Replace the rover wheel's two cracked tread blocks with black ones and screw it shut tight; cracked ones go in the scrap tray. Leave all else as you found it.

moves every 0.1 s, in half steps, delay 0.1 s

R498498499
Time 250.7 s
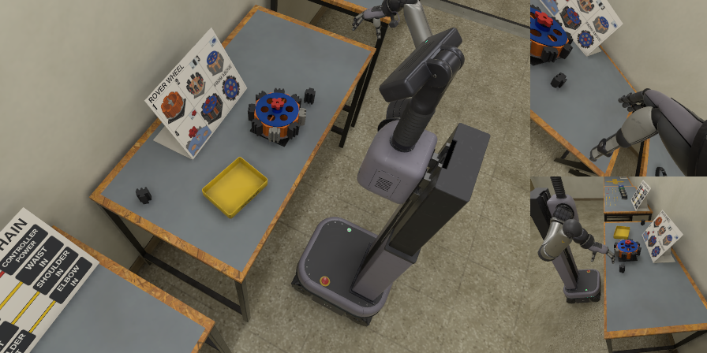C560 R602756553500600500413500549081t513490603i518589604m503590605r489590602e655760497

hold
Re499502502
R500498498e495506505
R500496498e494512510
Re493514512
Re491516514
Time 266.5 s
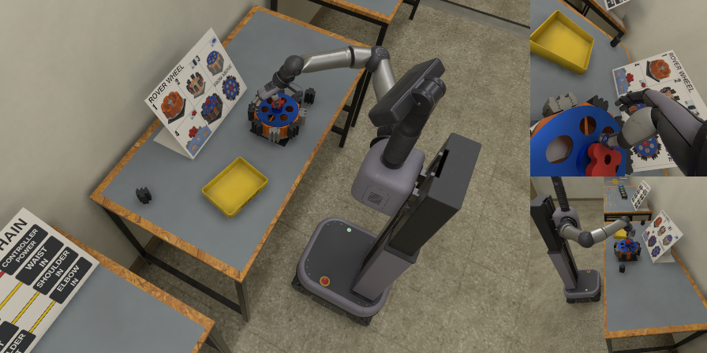C560 R509791492500600500403500476055t513509605i520577605m505577605r491534555e604750511

R527498526500496500500t502491500
R515498536t499490499
R499498539500496500500t495491499
R485500539t494493499
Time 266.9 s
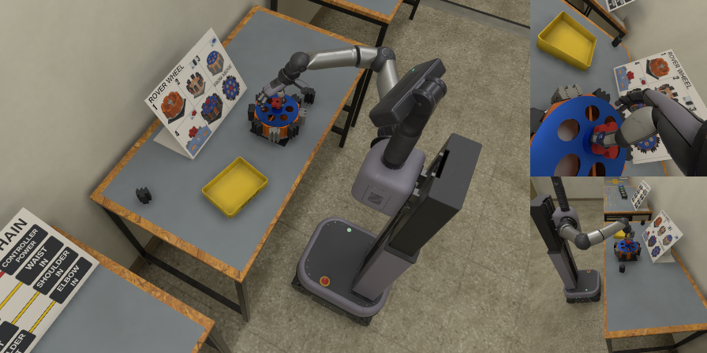C560 R514791496500600500403500474062t521503605i520577605m505577605r491534555e609751512

R472498529500496500500t493496499
R461498518500496500500t492500500
R457498500t490504500e460502495
R457498484502496500500t490507501
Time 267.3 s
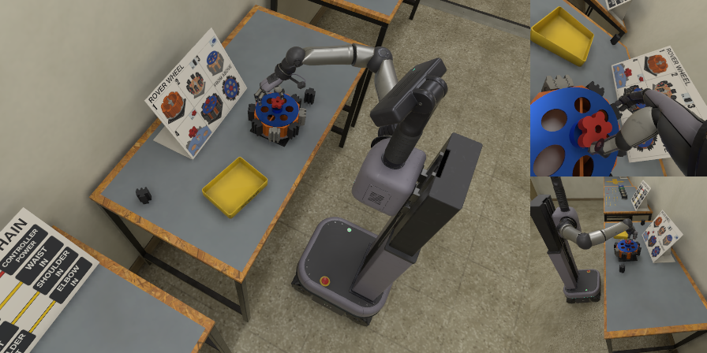C560 R510791501500600499404500473071t516493603i520577605m505577605r491534555e606751511

R464498470502496500500t494509501
R476496459500496502500t499510501
R491496455500496502500t504510501
R507496453t508509501
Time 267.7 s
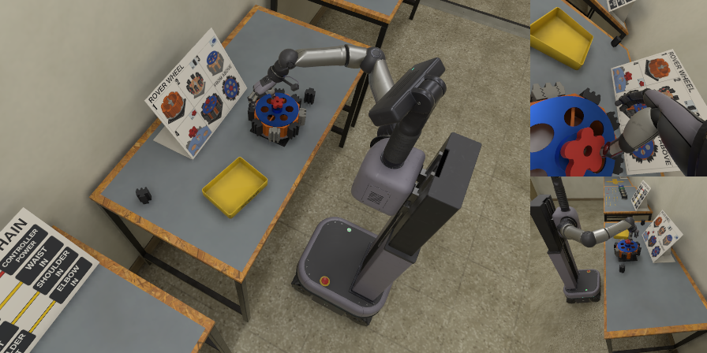C560 R505791497500600500405500470065t503499603i520577605m505577605r491534555e600751510

R522496462500496500500t509506501
R532498472t510503501
R540498486500498500500t509499501
R541498500500498500500t508495501
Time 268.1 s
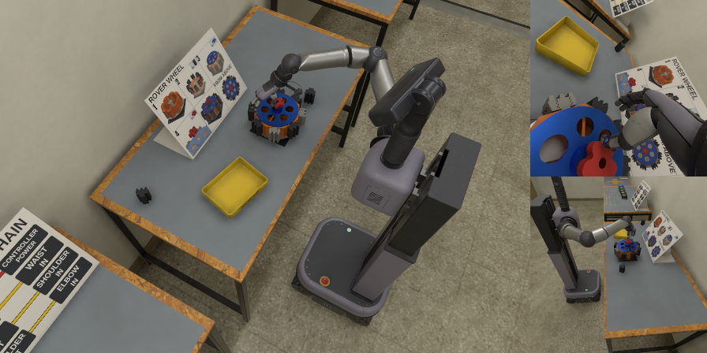C560 R508791491500600500405500468054t510510604i520577605m505577605r491534555e602750511

R535498516500496500500t506493500
R525498527t503491500
R514498532t499490499
R507498529t495490499
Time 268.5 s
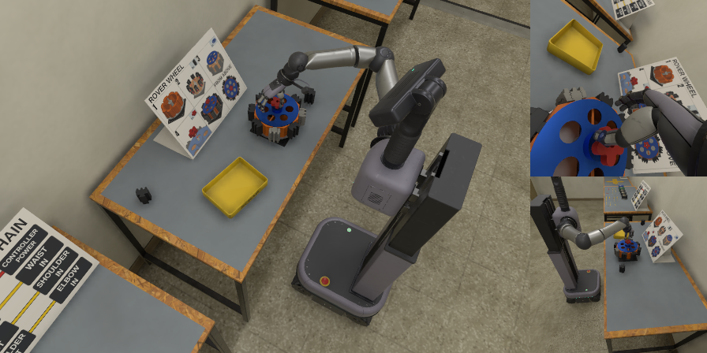C560 R514791494500600500406500466057t521507605i520577605m505577605r491534555e608751512

R510498522500512500500t494493499
R518496514500524500500t494497500
R523494509500532500500t496501500e533506502
R524496506500530500500t498503500
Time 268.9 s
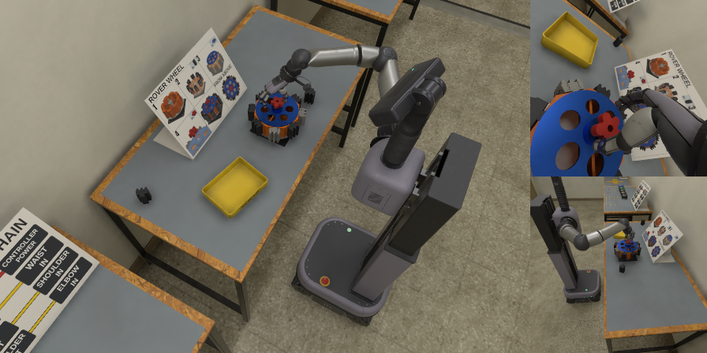C560 R516790498500600500403500475066t514498604i520577605m505577605r491534555e611751512

R515496503500520500500t500504500
hold
R501498498
hold
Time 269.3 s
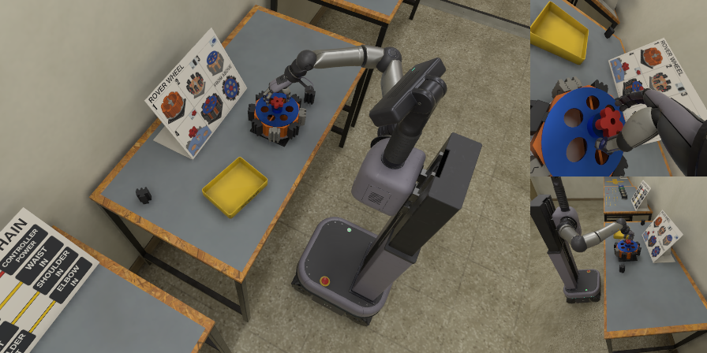C560 R519790499500600500401500486062t513502604i520577605m505577605r491534555e615752512

hold
R500498498500506500500t500510500i500491500m500492500
R498498499500512500500t500514500i500487500m500488500
R496498499500514500500t500513500i500488500m500488500
R496498499502514500500t500512500i500488500m500488500
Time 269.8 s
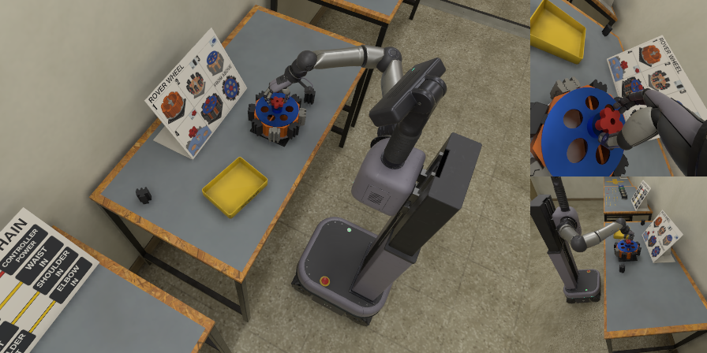C560 R519790499500600500401500490043t513512604i520567605m505568605r491534555e615752512

Rt500509500i500488500m500491500
Rt500503500i499499500m500498499
R500500498500502500500t501513497i498497498m500495497r500500498
Rt502522494i498493497m500491496
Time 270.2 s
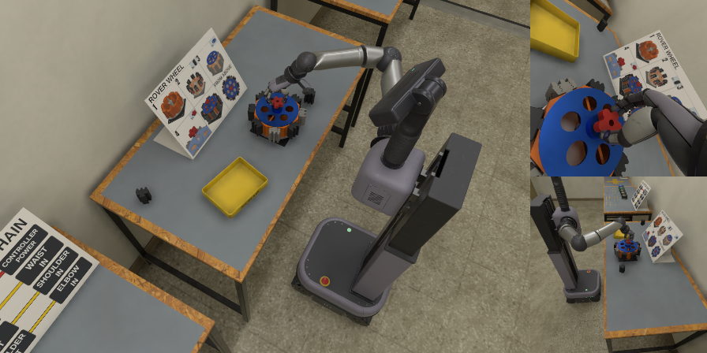C560 R518790499500600500400500495036t513515605i520561606m505564606r491534555e615751512

Rt501516496i499494498m500492497r500500497
Rt501517496i499491499m500489498
Rr500500498
Rr500500498
hold
Rm500490497r500500498
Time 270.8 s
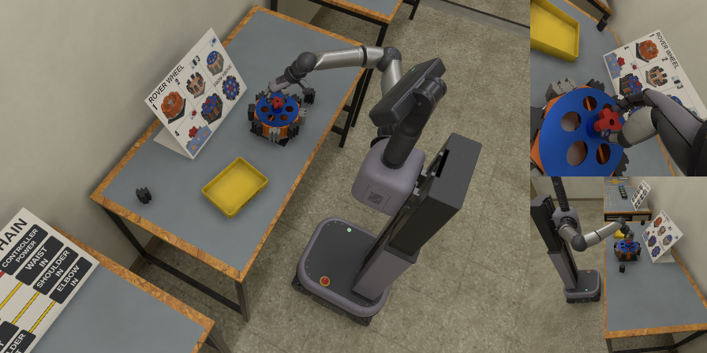C560 R518790499500600500400500495033t513517604i520561605m505563606r491534551e615751512

hold
Rr500501498
hold
R500496498
R501482496t500517496r500501499
R500468490
R501464461500502500500
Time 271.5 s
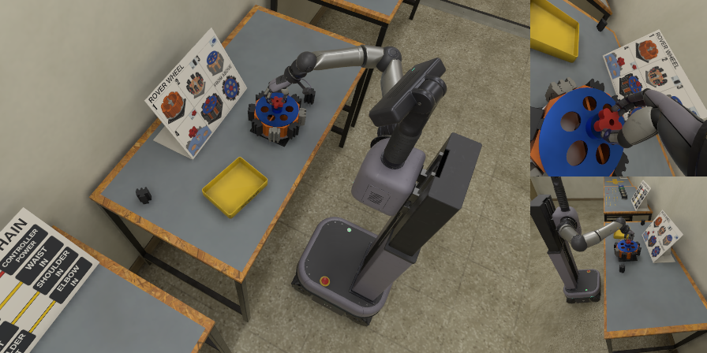C560 R518789499500600500400500495033t513516604i520561605m505563605r491535548e615751512

R499472426500506500500r500501499
R500494397500508500500
R498512383500508500500t501519496i499491498
R499526379500506500500t501521495i499490498m500488497e462486495
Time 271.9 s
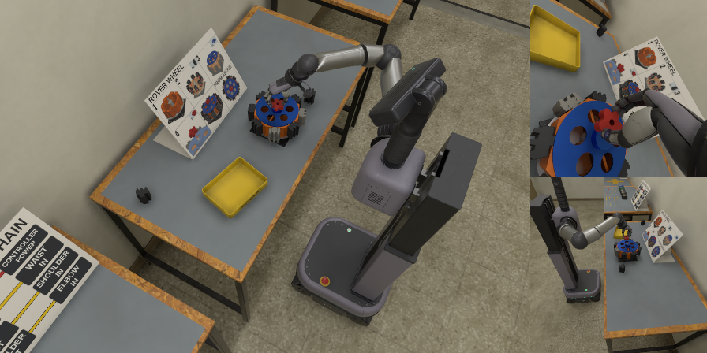C560 R518785489500600500400500498033t513517604i520561605m505563605r491536547e613748511

R501534378500506500500t502524493i499488497m500487496e451490493
R500546383500508500500t502525493
R500556389500508500500m500487496
R499574403498508500500
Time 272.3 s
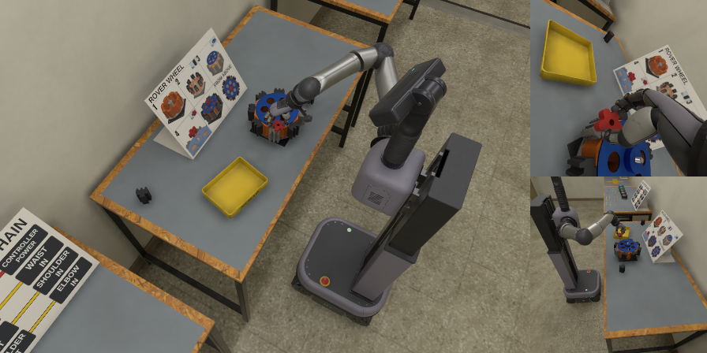C560 R518790469500600500400500502032t513517604i521560605m505563605r491536547e604745510

R501592419498508500500
R501604444498508500500e438534490
R502608465500506500500t502521494i498493499e447546492
R502594481500506500500t501510496i499492498m500492498e462548497
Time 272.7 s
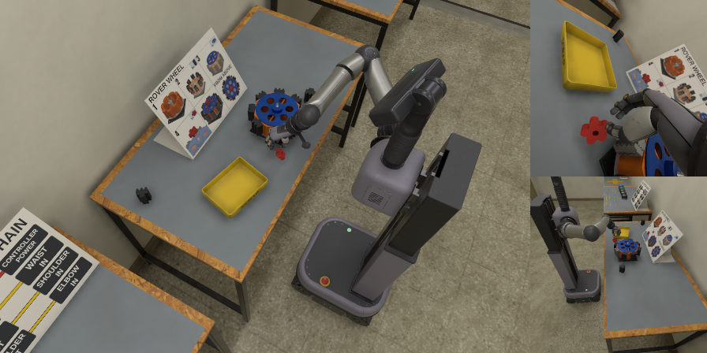C560 R518805454500600500400500508005t514534600i520551603m505553603r491536547e592746507

R500574492t498487506i501504502m500503503r500498508
R500544498t499490505i500504502m500504503
R500520498t500501501i500499500m500499501r500499504
Rt500499501i500500501m500500501r500500502
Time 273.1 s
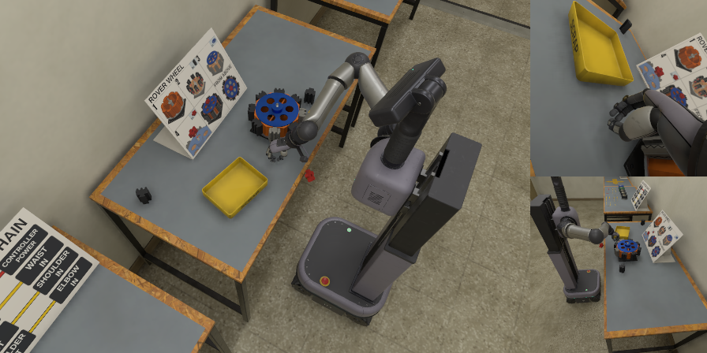C560 R518819452500600500401501510007t513532603i520552604m505552604r492534553e587753507

Rt499494502i500501501m500501501r500500502
hold
Ri500501500
hold
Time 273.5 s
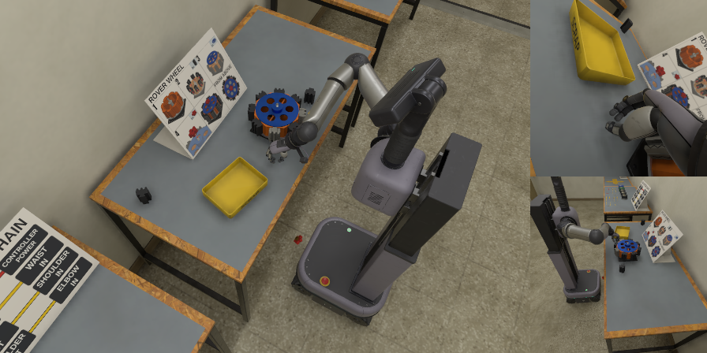C560 R518820452500600500401500510011t513528604i519552605m505552605r491534555e587754507

hold
hold
hold
hold
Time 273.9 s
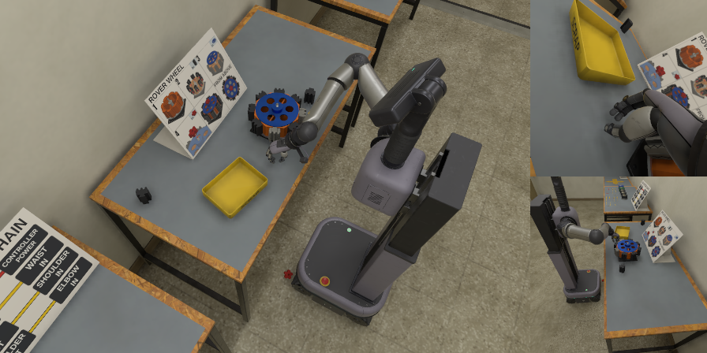C560 R518820452500600500401500510013t512527604i520552605m505553605r491534556e587754507

hold
hold
hold
hold
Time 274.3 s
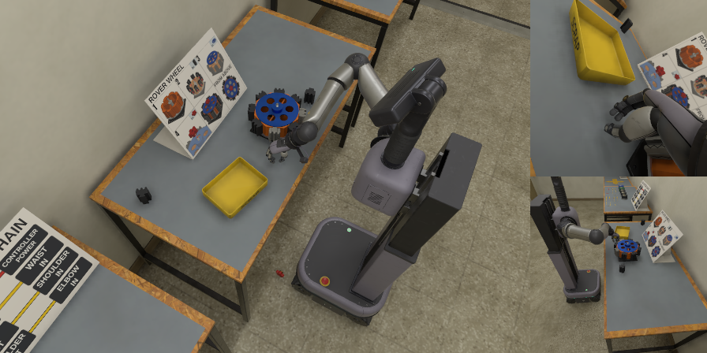C560 R518820452500600500401500510013t512527604i520552605m505553605r491534556e587754507

hold
R500486498t500496500i500504500m500503500
R500470498t500488500i500512500m500512500
R500452498t500480500i500520500m500519500
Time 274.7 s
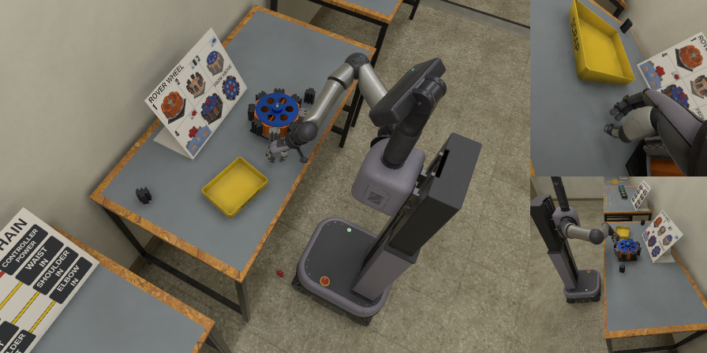C560 R518819452500600500401500510017t512524604i520555605m505554605r491534556e587754507

R501442498t500475500i500524500m500523500
R500444498t500478500i500520500m500521500
R500456498i500512500
R500474498i500505500
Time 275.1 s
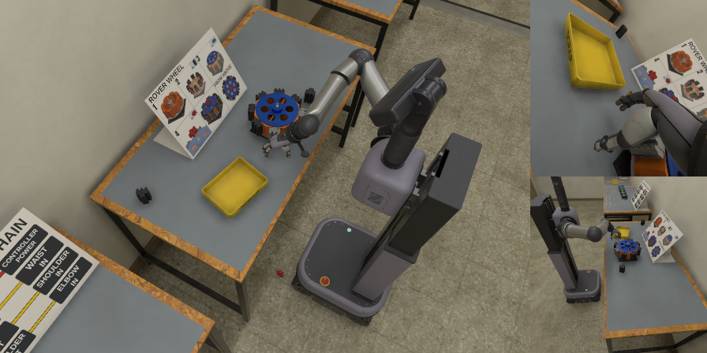C560 R518810452500600500401500510072t512497605i520582606m505581605r491534556e589749507

hold
hold
R500498498
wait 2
B497505505
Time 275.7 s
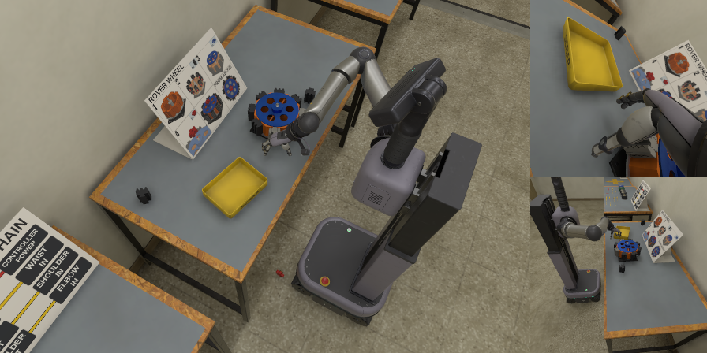C560 R518808452500600500401500510078t512494605i520584606m505584605r491534556e590747506

B490514514
B483525524
B477534533
B471541540
